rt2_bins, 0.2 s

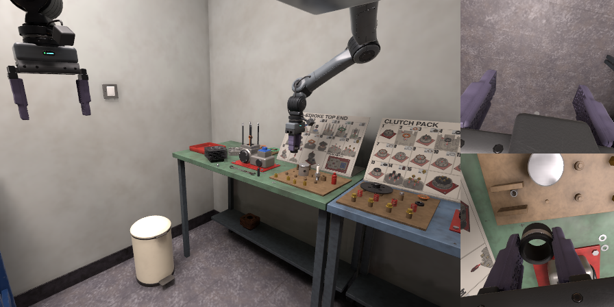R 342 -473 123, 0 0 -100, 1 100 0, 36. L 325 458 361, 0 0 -100, 0 -100 0, 94. Base. Camera -284 555 403, 70 -67 -25, -69 -72 -1

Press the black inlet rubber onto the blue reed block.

0 168 139 138 128 128 128 184 128 128 128 128 128 128 0 128 128 128
